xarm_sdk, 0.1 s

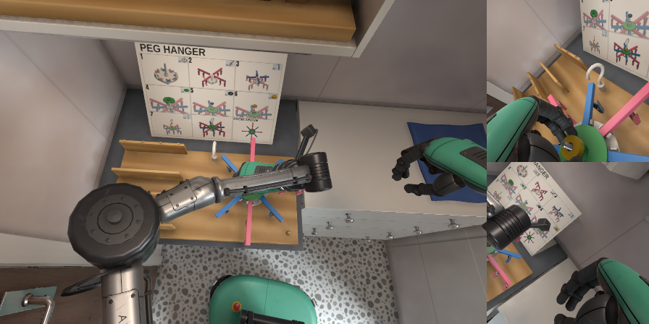R 450 -67 360, -1 0 -100, 86 50 -1, 10, tips 15 34 124, 24 59 125, 7 59 125, -10 40 66, -21 39 59. L 465 195 144, 0 1 -100, -7 -100 -1, 21, tips 16 -29 124, 24 -66 125, 6 -65 125, -10 -40 63, -21 -39 57. Base. Camera 256 215 747, 40 2 -92, 18 -98 6
right.set_servo_cartesian([450.0, -67.1, 359.9, -179.7, -0.2, 120.2])
right.set_gripper_position(86)
right.move_thumb(15.4, 34.5, 124.4)
right.move_index(23.8, 59.4, 125.1)
right.move_middle(6.7, 59.0, 125.2)
right.move_ring(-10.0, 40.1, 66.0)
right.move_little(-21.5, 38.7, 59.3)
left.set_servo_cartesian([464.8, 195.1, 144.1, -179.5, -0.2, -3.8])
left.set_gripper_position(188)
left.move_thumb(15.7, -29.2, 123.7)
left.move_index(23.7, -65.6, 125.1)
left.move_middle(6.2, -65.3, 124.6)
left.move_ring(-9.7, -40.3, 63.2)
left.move_little(-21.4, -39.2, 57.5)
base.move(0.0, 0.0, 0.0)

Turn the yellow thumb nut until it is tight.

right.set_servo_cartesian([449.9, -66.9, 360.4, -179.7, -0.2, 120.2])
right.set_gripper_position(83)
right.move_thumb(15.4, 34.3, 124.4)
right.move_index(23.7, 58.9, 125.0)
right.move_middle(6.7, 59.1, 125.3)
right.move_ring(-10.2, 40.2, 65.8)
right.move_little(-21.0, 38.7, 59.6)
left.set_servo_cartesian([464.5, 195.9, 144.7, -179.5, -0.2, -15.8])
left.set_gripper_position(55)
left.move_thumb(18.7, -60.2, 111.7)
left.move_index(21.7, -48.6, 120.1)
left.move_middle(5.8, -50.9, 118.9)
left.move_ring(-9.7, -40.3, 60.2)
left.move_little(-20.3, -39.1, 55.6)
